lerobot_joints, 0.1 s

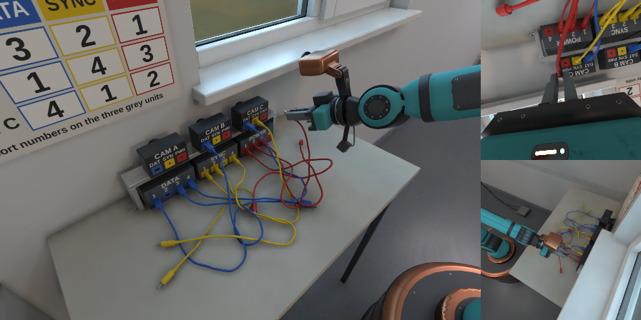R joints -30 -9 130 25 -6 -23, 628 316 144, 81 42 -42, -46 89 0, 12. Camera 131 655 506, 70 -26 -66, -37 -93 -3
{"j1.pos": -30.0, "j2.pos": -9.4, "j3.pos": 129.5, "j4.pos": 24.7, "j5.pos": -6.0, "j6.pos": -23.3, "grip.pos": 11}

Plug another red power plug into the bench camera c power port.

{"j1.pos": -29.4, "j2.pos": -8.6, "j3.pos": 126.8, "j4.pos": 18.2, "j5.pos": -0.3, "j6.pos": -18.0, "grip.pos": 0}
